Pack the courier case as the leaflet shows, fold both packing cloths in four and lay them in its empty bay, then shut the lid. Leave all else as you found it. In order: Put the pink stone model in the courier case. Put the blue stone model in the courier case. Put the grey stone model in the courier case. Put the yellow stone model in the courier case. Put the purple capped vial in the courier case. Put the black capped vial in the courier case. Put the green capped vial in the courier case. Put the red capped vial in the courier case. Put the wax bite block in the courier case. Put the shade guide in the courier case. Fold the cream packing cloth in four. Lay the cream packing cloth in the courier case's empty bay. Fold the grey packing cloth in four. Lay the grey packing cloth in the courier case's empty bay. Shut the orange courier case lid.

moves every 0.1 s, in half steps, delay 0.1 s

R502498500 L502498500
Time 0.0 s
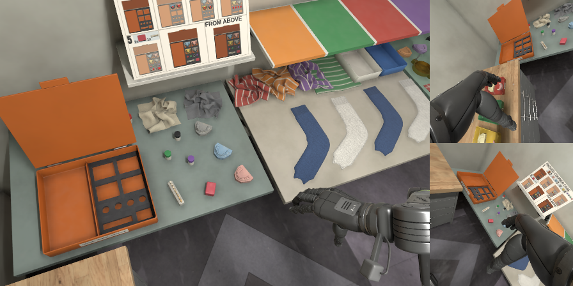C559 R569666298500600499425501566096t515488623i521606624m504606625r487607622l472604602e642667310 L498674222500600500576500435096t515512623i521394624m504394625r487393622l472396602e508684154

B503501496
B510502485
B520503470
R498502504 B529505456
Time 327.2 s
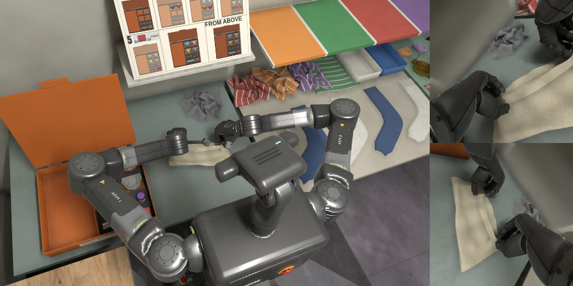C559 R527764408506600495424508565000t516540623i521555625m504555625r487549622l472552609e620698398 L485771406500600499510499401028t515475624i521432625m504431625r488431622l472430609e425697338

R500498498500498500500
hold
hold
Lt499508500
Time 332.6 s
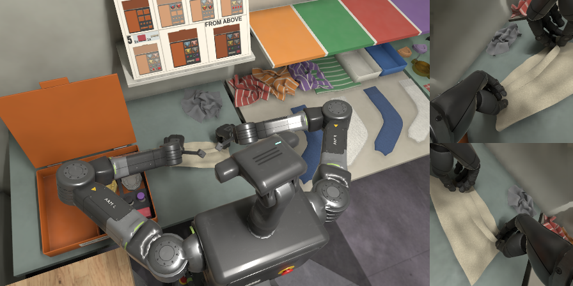C559 R527768408504600493445508583000t515540623i521555625m504555625r487549622l472552609e616702399 L483771398500600502501502400005t515464624i521443625m504444625r488442621l473441610e419697332

R502498502506500502500t500480502i501520502m500516501r499522502l498520503 Lm500498501
R500498502506500502500t500469502i500528501m500528501r499531501l500534500 Lm500498501
R498498502506500502500t500471501m500522500r500523499
R498496502506500504500i500515498m500517499r502513498l502515498
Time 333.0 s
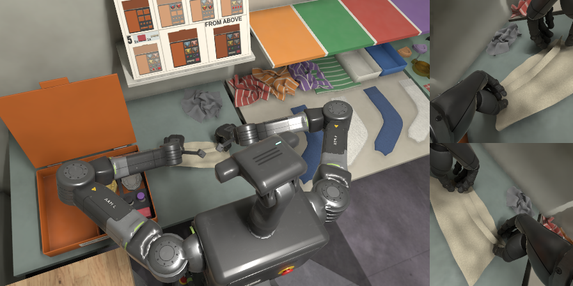C559 R527768408502600497445504583041t515519625i521576627m504575626r486574624l470577612e616702399 L483771398500600502501502400005t515464624i521443625m504443625r488442621l473441610e419697332

R500498502504500504500t500493499i500507499r501509498l502507498
R500498502 Li500498501
R500498500502500500500r500505500
Rl500501500
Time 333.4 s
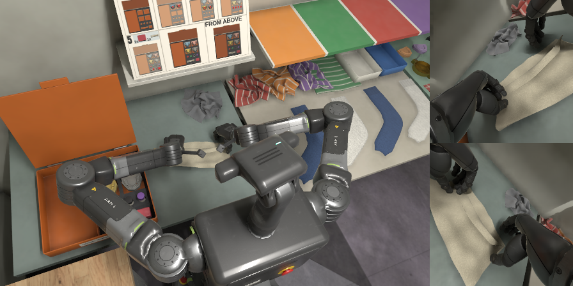C559 R526768409500600499445501584063t515508624i521586625m504586625r487586621l473588609e617703399 L483771398500600502501502400006t515464624i521443626m504442625r488442621l473441610e419697332

hold
Li500498500m500498500r500498500l500498500
Li499498500r501498500l500496501
Li499495501m500497500r501495502l500496501
Lm500495502r501495501l500496501
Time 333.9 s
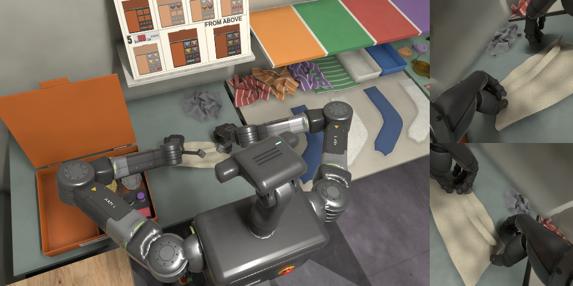C559 R526768409500600499445501584064t515507624i521586626m504586625r487587622l472589609e617703399 L483771398500600502501502400006t515464624i520443625m504441625r488440621l473438610e419697332

Li500495501r501495501l500496500
Li500495501m500495502r501495501l500495500
Li500495501m500495501r500495501l500495500
Li500495501m500495502r500495501l500495500
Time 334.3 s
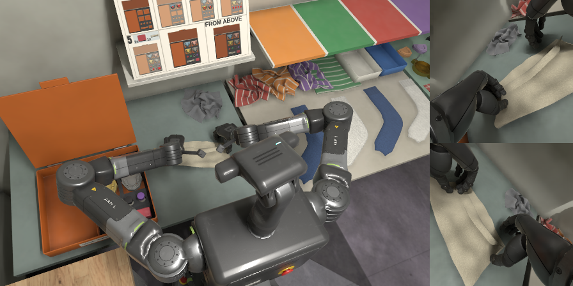C559 R526768409500600500445501584064t515507624i521586626m504586625r487587622l472589609e617703399 L483771398500600502501502400010t515464624i520439626m504438626r489434623l472433611e419697332

Li500495501m500495501r500495501l500495500
Li500495501m500495501r500495501l500495500
Li500495501m500495501r500495501l500495500
Li500495501m500495501r500495501l501495500
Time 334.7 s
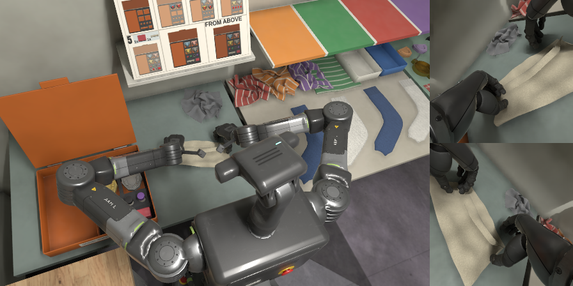C559 R526768409500600499445501584064t515507624i521586626m504586625r487587622l472589609e617703399 L483771398500600503501503400014t515464624i520436627m504434626r489428624l472427611e419697332

Li500495501m500495502r500495501l501495500
Li500495500m500495501r500495501l501495499
Li500495500m500495501r500495500l501495499
Li500495500m500495501r500495500l501495499
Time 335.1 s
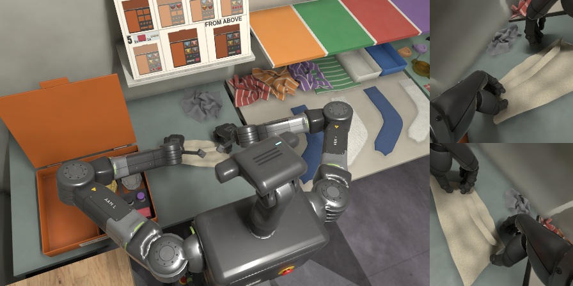C559 R526768409500600500445501584064t515507624i521586626m504586625r487587622l472589609e617703399 L483771398500600503501503400017t515464624i520432627m504431627r489422626l473421610e419697332

Li500495500m500495501r500495500l501495499
Li500495500m500495501r500495500l501495499
Li500495500m500495501r499495500l501495499
Li500495500m500495501r499495500l501496499
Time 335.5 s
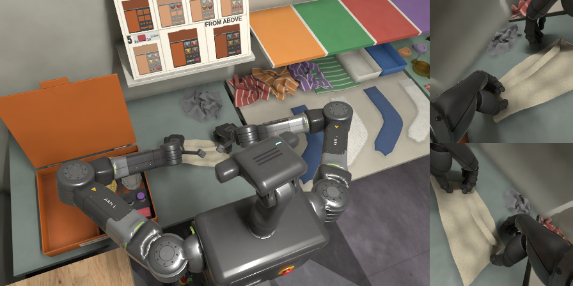C559 R526768409500600499445501584064t515507624i521586626m504586625r487587622l472589609e617703399 L483771398500600503501503400021t515464624i520428627m504428627r489416625l475414609e419697332

Li500495500m500495501r499495500l500496499
R498498500 Li500495500m500495501r500495500l500496499
R492500503502500502500 Li500495500m500495501r500495500l499496499
R488502505504500502500 Li500495500m500495501r500495499l499496499
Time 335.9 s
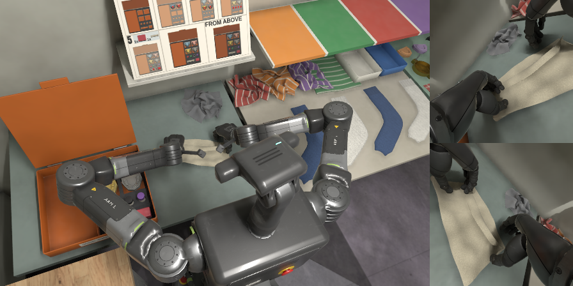C559 R526768409500600500445500584064t515507624i521586626m504586625r487587622l472589609e617703399 L483771398500600503501503400025t515464624i520422627m504425627r488410625l475409608e419697332

R486504505504500502500 Li500495500m500495501r500495499l499496499
R485504507504500502500 Li500495500m500495501r500495499l500496498
R485500509 Li500495500m500495501r500495499l500496498
R485498511 Li500495500m500495501r500495499l499496498
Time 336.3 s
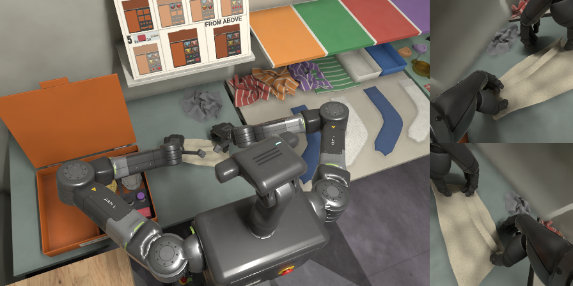C559 R523769411499600502445497583064t515507624i521586626m504586625r487587622l472589609e614705399 L483771398499600503501503400029t515464624i520417627m504423627r488404624l474405606e419697332

R485498513 Li500495500m500495501r500495499l499497499
R485498513 Li500495500m500495501r500495499
R485498511 Li500495500m500495501r499496499l500499500
R487498513 Li500495500r499496499l500498499
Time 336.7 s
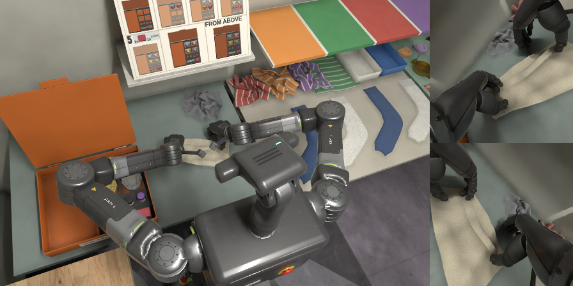C559 R520769414498600502445497583064t515507624i521586626m504586625r487587622l472589609e611705400 L483771398499600503501503400033t515464624i520410627m504421627r488398623l473401605e419697332

R487498513 Li500495499m500495500l500497499
R487498515 Li501495499r500497499l499497499
R489498517 Lm500495500l499498499
R491498519 Li500499500m500495501l499497498
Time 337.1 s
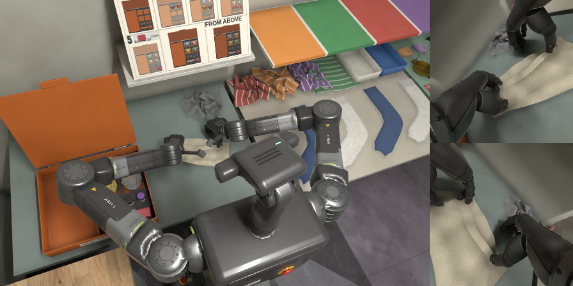C559 R517770417498600502445497583064t515507624i521586626m504586625r487587622l472589609e609705401 L483771398499600503501503400037t515464624i521404626m504419627r487394622l472398604e419697332

R491496515 Ll500498499
R491496513 Li500499500m500495500l500498499
Lm500495500
Ll500498499
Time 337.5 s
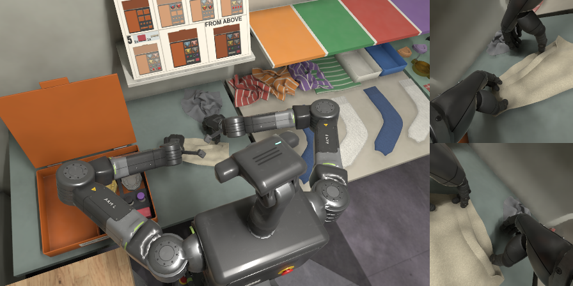C559 R515769421498600502445497583064t515507624i521586626m504586625r487587622l472589609e607704402 L483771398500600503501503400039t515464624i521403626m504416627r487393622l472397603e419697332

Li500499500m500495501
Li500499500m500495500
hold
Li500498499m500495500
R500498500 Lm500495500
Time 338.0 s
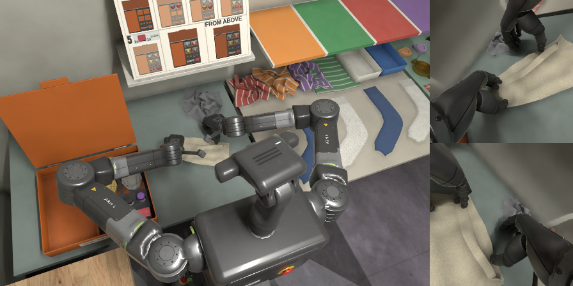C559 R515769421498600502445497583064t515507624i521586626m504586625r487587622l472589609e606704402 L483771398500600503501503400042t515464624i521401626m504412626r487393622l472396602e419697332

R502496500 Lm500495500
R506484498 L500492498i500501500m500495500
R512470497498500500500 L500486498i500502501m500495500
R514464495496500498500 L500482500m500495500
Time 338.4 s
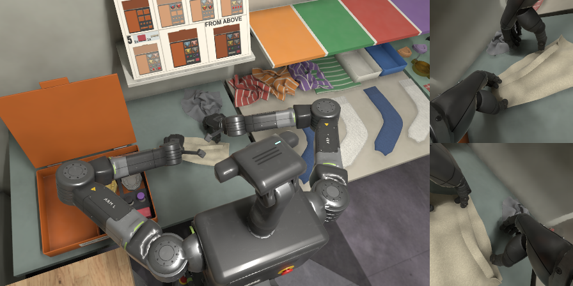C559 R516767421498600502445497583064t515507624i521586626m504586625r487587622l472589609e607704402 L483770398500600502501502400045t515464624i521401625m504407626r487393622l472396602e419697331

R514462495 L502480498i500502501m500495500
R514462497498500498500 L502480498i500499500m500495500
R512464497 L502482498i500497499m500495499
R508476497498500500500 Lm500495499
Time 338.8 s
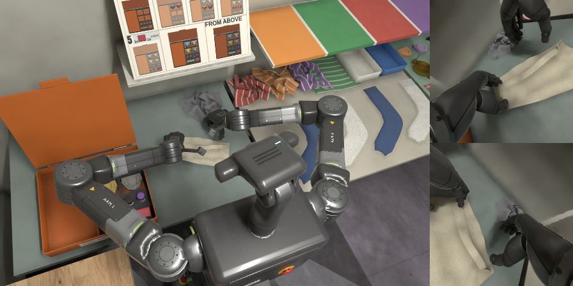C559 R519760421500600500445500584064t515507624i521586626m504586625r487587622l472589609e610699401 L483767398500600502501502400047t515464624i521401626m504401626r487393622l472396602e419695331

Li500497499m500495499
L500498498i500500501
Lm500497500
R504496498t500503500i500498500m500497500r500497500l500497500 L502496498500498500500t500513500i500504500m500504500r500503500l500502501
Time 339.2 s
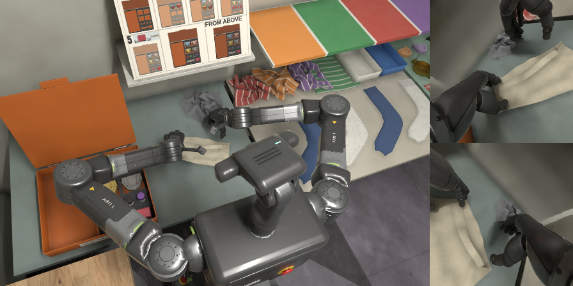C559 R519758420500600499445500584064t515507624i521586626m504586625r487587622l472589609e611698401 L483766398500600502501502400052t515464624i521398625m504395625r487393622l472396602e419694331

R526488498t500509500i500492500m500492500r500492500l500492500 L514494499500486500500i500509499m500510500r500508500l500506503
R550480497t500512500i500488500m500488500r500488500l500488500 L528490498500472500500i500506499m500512500r500511500l500508504e528502536
R562476496500498500500t500512500i500488500m500488500r500488500l500489500 L534490498502466500500i500504498m500512500r500511500e537502545
R565476494t500502500i500499500m500499500r500494500l500496500 L534490498502466502500i500506499m500512500r500511500l500505502
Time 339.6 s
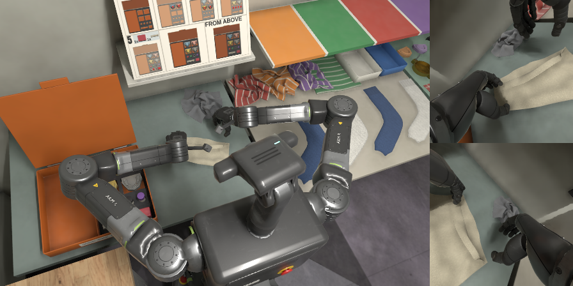C559 R526755420500600499445500584046t515516624i521577626m504577625r487578622l472579609e617696399 L486765398500600502515502401054t515476624i521408626m504405625r487403622l472402606e421695335

R563476494t500506499i500497499m501499499r500496500l500497500 L530492498500466502500i500511500m500512500r500511500l500507503
R563478494t500501500i500497500m500498500 L530492498500464500500i500512500m500512500r500511500l500511503
R563476494500498498500t500501500i500497500m500498500 L530490498500464500500i500512500m500512500r500511500l500515502
R561474494t500504500i500496500m500497500 L530488498500466500500i500512500m500511500r500512500l500513500
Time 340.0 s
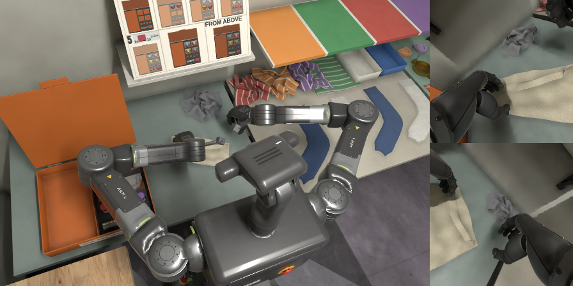C559 R540751419500600499444500583037t515521624i521573625m504574625r487572622l472574609e630694393 L493763398499600502540503408042t515477624i521419625m504420625r488416622l472412609e430696344

R559474494500498500500t500499500i500499500m500501500e557484460 L530486500500466500500t500499500i500501500m500499500r500508500l500508500
R559474494t500504500i500498500m500499500 L530488498500464502500t500502500i500501500m500501500r500501500l500499500
R561474494t500499500i500501500m500499500 L530490498500464502500t500503500i500501500r500504500l500503500e558504536
R561476494 L528490498500466500500t500499500i500506500m500504500l500504500
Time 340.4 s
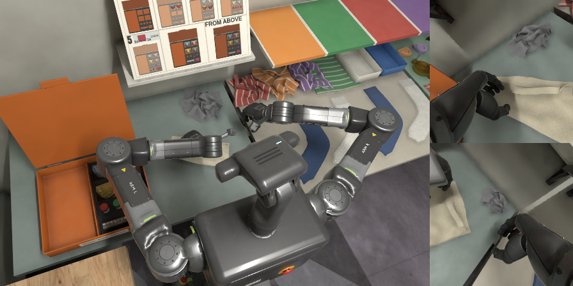C559 R553746419500600500443500582034t515523624i521571625m504573625r487572622l472574609e643691385 L500761398498600502562503422037t515477624i521424625m504425625r487424622l472421609e440698352

R561476494500498500500i500501500 L530490500500466500500t499500500i500502500m500502500r500503500l500501500
R559478492 L534494498500464500500t500499500i500501500r500502500l500503500e562500530
R557482492 L538498499502466500500t500495499i500503499m500502499e570488531
R555484490 L540500501502466502500t500499500i500501500m499500500e570488527
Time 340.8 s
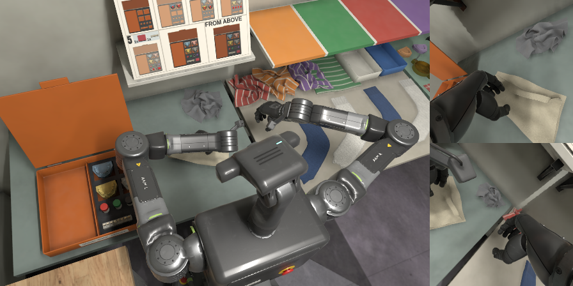C559 R566741418500600500443500582035t515522624i521572625m504572625r487572622l472574609e654691374 L507760399497600501580503441034t515477624i521428625m504427625r488428622l472425609e452699358

R553486487 L540502499500466502500t500496500i500503500m500501500e567512520
R553488487 L540504499500466500500t500493499i500504500m500502500
R553490487 L540506499500464500500t500502500i500499500m500501500
R553490487 L538504499500464500500e565506510
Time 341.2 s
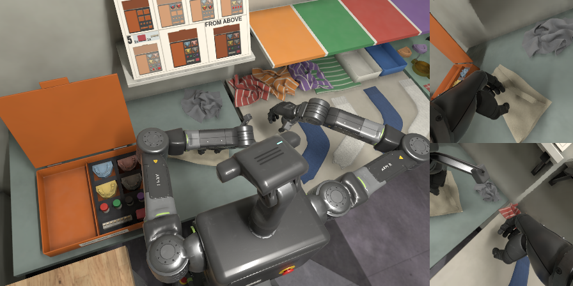C559 R578739416500600500443500582035t515522624i521572625m504572625r487572622l472574609e661692362 L516761399496600501593504463025t515471623i521432625m504429625r488429622l472427609e466701363

R553490489 L538504499500466500500t500506501e565488510
R553488489 L538502501502466500500e566484508
R553488491 L538502499502466500500e566490504
R553488491 L534502498500470500500e560494502
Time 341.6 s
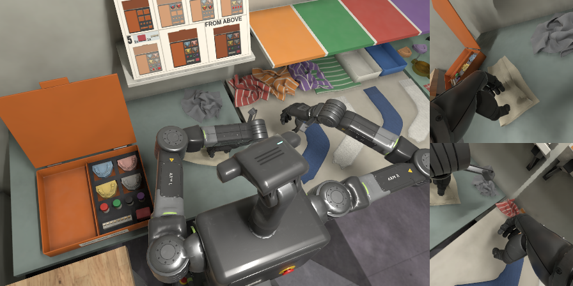C559 R590737414500600500443500582035t515522624i521572625m504572625r487572622l472574609e667694350 L524762399496600500599504489033t515477624i521429625m504429625r488429622l472427609e480700365

R553490491 L520512497500482500500
R553490489 L506520498
R551488489 L498520498
R547492489 L496518500e504522496
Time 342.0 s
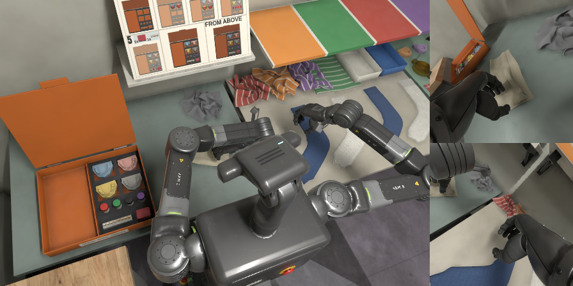C559 R601735412499600500443500582035t515522624i521572625m504572625r487572622l472574609e670696339 L528765399495600499600505500033t515477624i521429625m504429625r488429622l472427609e488701365

R531496492e504510474 L498510500
hold
hold
hold
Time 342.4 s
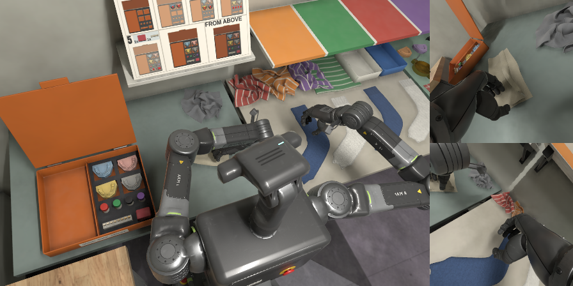C559 R607735411500600500443500582035t515522624i521572625m504572625r487572622l472574609e671697333 L528767399495600500600505500033t515477624i521429625m504429625r488429622l472427609e488704365

hold
hold
R496496500
hold
hold
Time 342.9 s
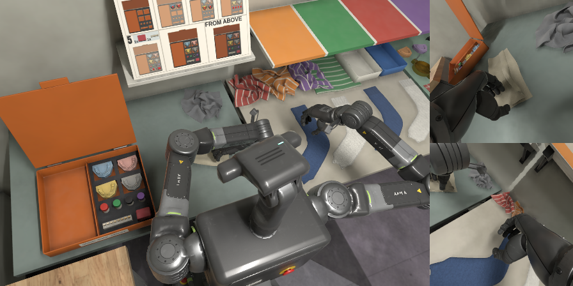C559 R607735411500600500443500582035t515522624i521572625m504572625r487572622l472574609e671697333 L528767399495600500600505500033t515477624i521429625m504429625r488429622l472427609e488704365

hold
L496504498
L494510498500502500500
L494510498
L494508498500502500500e498514498
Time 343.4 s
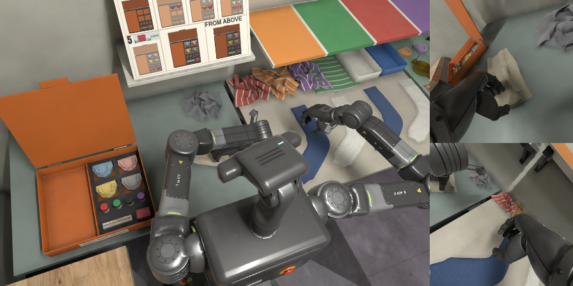C559 R607735411500600500443500582035t515522624i521572625m504572625r487572622l472574609e671697334 L527769399495600500600505499033t515477624i521429625m504429625r488429622l472427609e487704364

L496508500e496516496
L496508500
L496506500
L498506500
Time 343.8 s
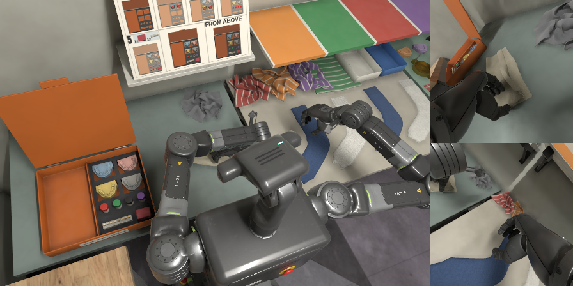C559 R606735411500600500443500582035t515522624i521572625m504572625r487572622l472574609e671697334 L527771399495600499600505498033t515477624i521429625m504429625r488429622l472427609e486707364

L498506498
L500506498
L498506498
hold
hold
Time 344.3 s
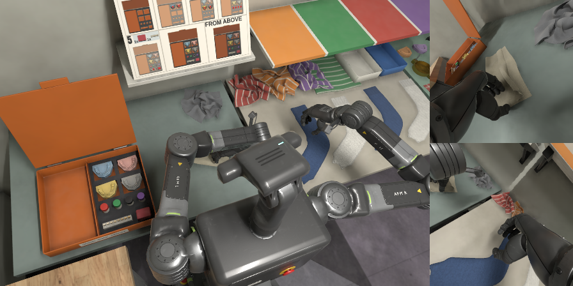C559 R607735411500600500443500582035t515522624i521572625m504572625r487572622l472574609e671697334 L527771399496600500600504498032t515476624i521429625m504429625r488429622l472427609e487707364

Lt500496500i500505500m500504500r500505500l500505500
hold
Li500505500m500504500
Lt500499500i500501500m500499500r500504500l500504500
Lt500494499i500502499m500501500r500504500l500504500
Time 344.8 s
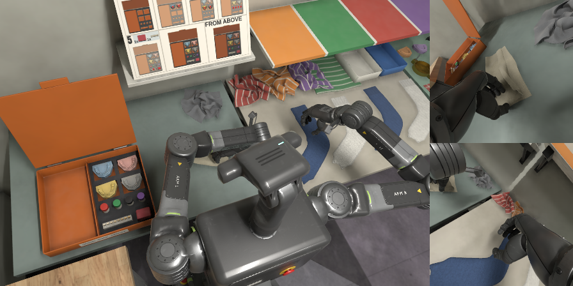C559 R607735411500600500443500582035t515522624i521572625m504572625r487572622l472574609e671697334 L527771399496600500600504498025t515474624i521434625m504433625r488434622l472432609e486708364

Lt501491498i500504499m500502499
hold
Lt501494499r500501500
Li500503499m500501500r500501500l501501500
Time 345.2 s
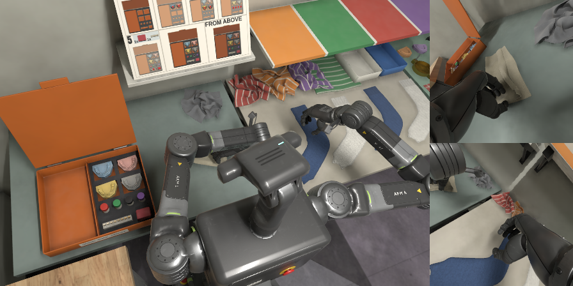C559 R607735411500600500443500582035t515522624i521572625m504572625r487572622l472574609e671697334 L527772399496600500600504498016t515467622i521436625m504434624r488437622l472435609e486708364

Lt500497500r500502500l501502500
Lm500502501
Li500502500m500502500l500502500
Lt500498500i500502500r500501500
Lm500502500r500501500
